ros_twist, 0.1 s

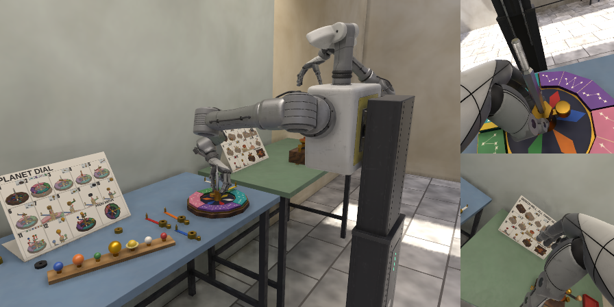R 408 -526 521, 0 0 -100, 100 0 0, 104, tips 9 -10 133, 25 112 135, 7 113 135, -11 113 131. L 561 65 72, -8 35 -93, 98 19 -2, 23, tips 16 -32 134, 26 -72 135, 7 -71 135, -11 -47 60. Base. Camera -341 1113 611, 60 -76 -26, -79 -62 -1

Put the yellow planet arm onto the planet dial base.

right_twist: {linear: {x: 0.000, y: 0.000, z: 0.000}, angular: {x: 0.00, y: 0.00, z: 0.00}}
right_gripper: {position: 0.104}
right_thumb: {thumb_x: 0.000, thumb_y: 0.000, thumb_z: 0.000}
right_index: {index_x: 0.000, index_y: 0.000, index_z: 0.000}
right_middle: {middle_x: 0.000, middle_y: 0.000, middle_z: 0.000}
right_ring: {ring_x: 0.000, ring_y: 0.000, ring_z: 0.000}
left_twist: {linear: {x: 0.000, y: 0.000, z: -0.008}, angular: {x: 0.00, y: 0.00, z: 0.00}}
left_gripper: {position: 0.009}
left_thumb: {thumb_x: 0.001, thumb_y: 0.040, thumb_z: 0.011}
left_index: {index_x: 0.000, index_y: -0.028, index_z: 0.016}
left_middle: {middle_x: 0.000, middle_y: 0.000, middle_z: 0.000}
left_ring: {ring_x: 0.000, ring_y: 0.000, ring_z: 0.000}
cmd_vel: {linear: {x: 0.000, y: 0.000}, angular: {z: 0.00}}
